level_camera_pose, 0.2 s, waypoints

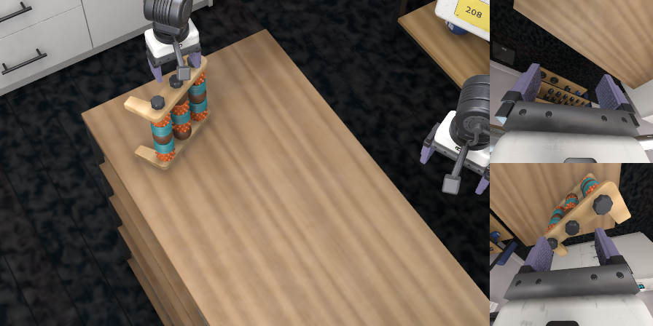R -140 1245 1022, 0 100 0, -90 0 -44, 73. L 360 1131 707, 0 100 0, -81 0 58, 94. Camera 1516, 0 85 53, 100 0 0
R465811505500600500410500456073 L590783427500600500419500558094

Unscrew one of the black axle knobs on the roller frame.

R465817506500600500405500470041
